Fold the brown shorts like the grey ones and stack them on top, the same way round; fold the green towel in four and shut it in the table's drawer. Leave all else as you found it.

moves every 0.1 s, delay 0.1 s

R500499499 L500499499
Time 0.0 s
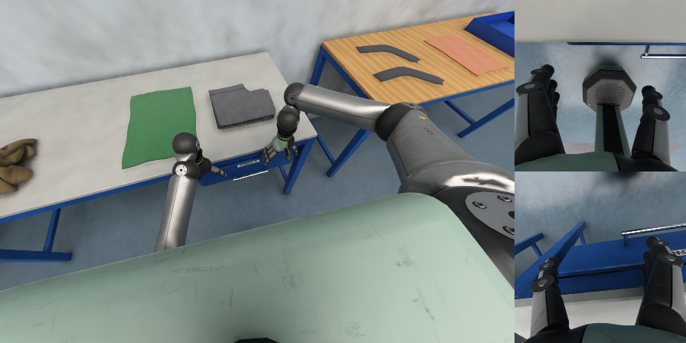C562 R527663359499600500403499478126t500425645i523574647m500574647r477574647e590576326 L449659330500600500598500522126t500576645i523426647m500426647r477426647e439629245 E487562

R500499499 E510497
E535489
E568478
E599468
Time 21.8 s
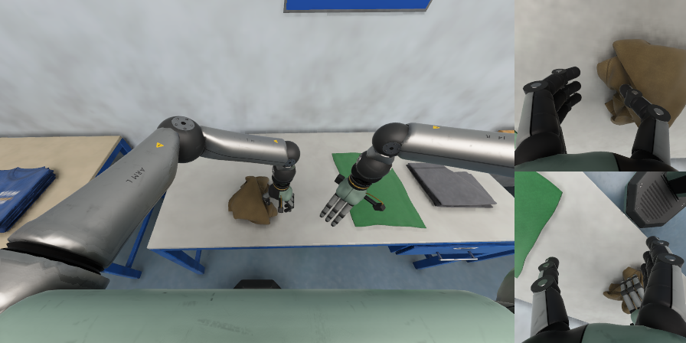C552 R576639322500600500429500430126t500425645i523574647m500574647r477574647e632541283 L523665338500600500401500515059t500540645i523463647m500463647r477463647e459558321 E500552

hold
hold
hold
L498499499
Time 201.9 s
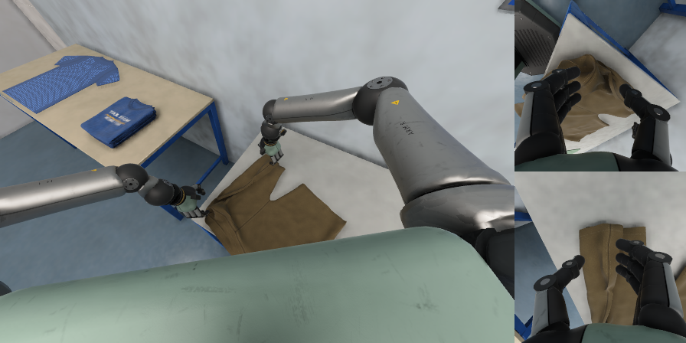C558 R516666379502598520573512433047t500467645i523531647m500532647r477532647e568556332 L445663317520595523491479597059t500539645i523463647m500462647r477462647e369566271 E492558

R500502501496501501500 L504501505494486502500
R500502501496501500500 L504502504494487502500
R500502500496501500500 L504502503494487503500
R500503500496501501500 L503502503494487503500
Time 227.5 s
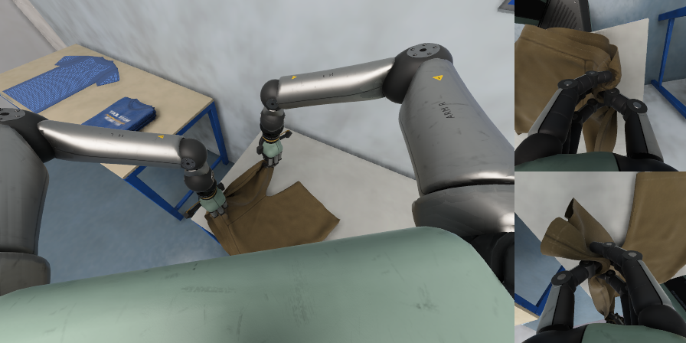C558 R513644354500600500561500421000t500496642i523499644m500514649r477500644e576541331 L463654308500600500432500573000t500504643i523507641m500487648r477508643e397553304 E492558

Ri500512503r500512503
Ri500514505r500514505
R501499499500500501500i500514504r500514504
Ri500513502r500513502
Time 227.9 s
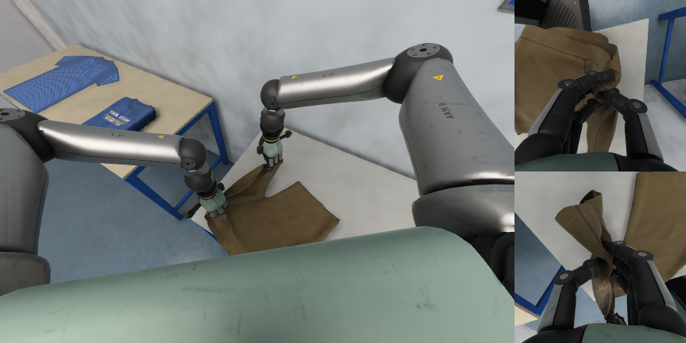C558 R513644354500600500561500421000t500502639i523513647m500516650r477514647e576541331 L463654308500600499432500573000t500504643i523507641m500487648r477508643e397553304 E492558

Ri500512501r500512501
Ri500512501r500512501
Ri500512500r500513500
Ri500512500r500512500
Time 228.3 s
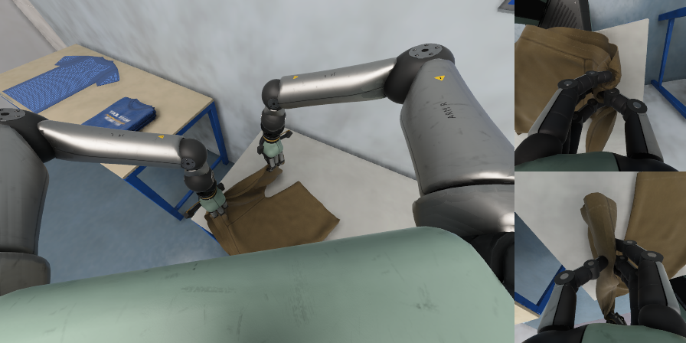C558 R513644354499600500561500421000t500503638i523527649m500516650r477528649e577541331 L463654308500600499432500573000t500503643i523507641m500487648r477508642e397553304 E492558

Ri500512499r500512499
Ri500513499r500513499
Ri500513499r500513499
Ri500512499r500511499
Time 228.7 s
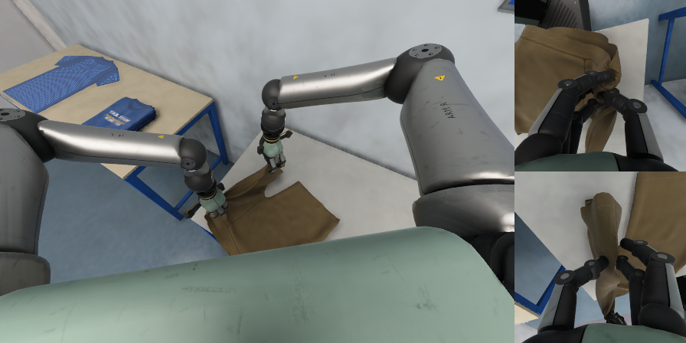C558 R513644354499600500561500421000t500504638i523542648m500517650r477543648e577541331 L463654308500600499432500573000t500503643i523507641m500487648r477508642e397553304 E492558

hold
Ri500504499
hold
hold
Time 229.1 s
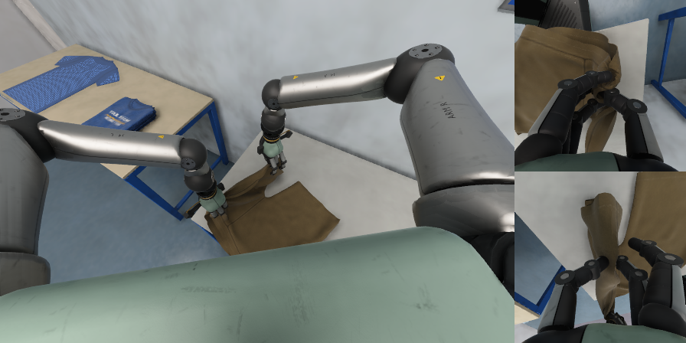C558 R513644354499600500561500421000t500504638i523549647m500517650r477549647e577541331 L463654308500600499432500573000t500503643i523507641m500487648r477508642e397553304 E492558

hold
hold
hold
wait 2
R502497497 L502498497
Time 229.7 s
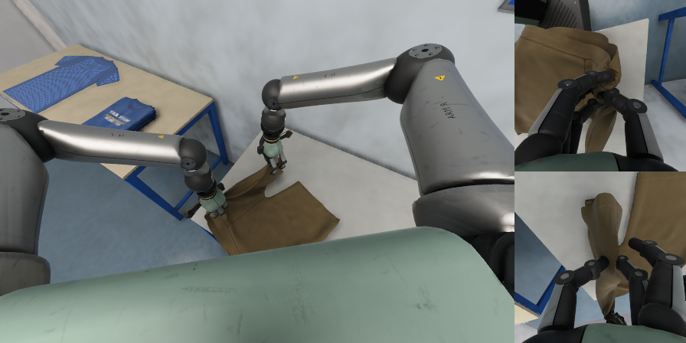C558 R513644354499600500561500421000t500504637i523549647m500517650r477549647e577541331 L463654308500600499432500573000t500503643i523507641m500487648r477508642e397553304 E492558

R504495494500501500500 L504497496e505492504
R506493493 L506496495e506490505
R508492492500501500500 L506496494501501500500e508490505
R508492491 L506496493m500524490
